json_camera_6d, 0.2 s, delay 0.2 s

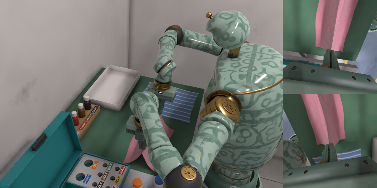R 76 72 1200, -7 84 53, -94 -23 25, 2. L 6 190 1036, -2 76 65, 94 24 -25, 2. Base. Camera 869, 5 -80 -60
{"right": {"position": [0.076, 0.072, 1.200], "rotation": [-0.331, 0.486, -0.809, -0.941, -0.232, 0.246], "gripper": 0.002}, "left": {"position": [0.006, 0.190, 1.036], "rotation": [0.347, -0.606, 0.716, 0.938, 0.240, -0.251], "gripper": 0.002}, "base": [0.000, 0.000, 0.000]}

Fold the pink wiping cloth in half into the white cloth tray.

{"right": {"position": [0.072, 0.004, 1.170], "rotation": [-0.331, 0.488, -0.807, -0.941, -0.231, 0.247], "gripper": 0.003}, "left": {"position": [0.001, 0.121, 1.007], "rotation": [0.347, -0.605, 0.717, 0.938, 0.236, -0.254], "gripper": 0.003}, "base": [0.000, 0.000, 0.000]}
